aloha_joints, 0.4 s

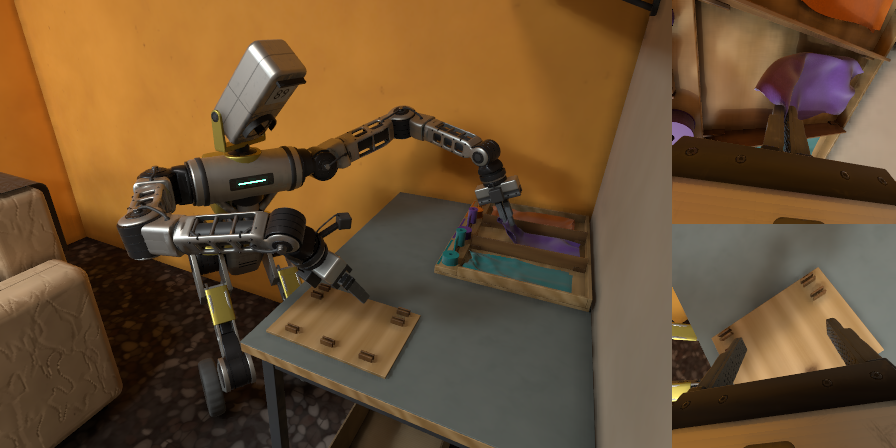R joints 93 13 -82 64 119 -75 -53, 509 64 850, -14 60 -79, 97 22 0, 100. L joints 6 109 -19 83 99 -57 118, 406 643 816, 35 26 -90, 72 53 44, 4. Torso joints 198. Base. Camera 1123 -258 1321, -81 40 -44, 45 89 -1
[0.110, 1.905, -0.337, 1.446, 1.727, -0.995, 2.053, 0.03, 1.626, 0.227, -1.438, 1.117, 2.082, -1.313, -0.931, 0.90, 0.198, 0.000, 0.000, 0.000]

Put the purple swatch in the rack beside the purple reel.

[0.054, 1.869, -0.284, 1.405, 1.782, -1.102, 1.976, 0.05, 1.626, 0.228, -1.438, 1.119, 2.082, -1.312, -0.930, 0.90, 0.198, 0.000, 0.000, 0.000]
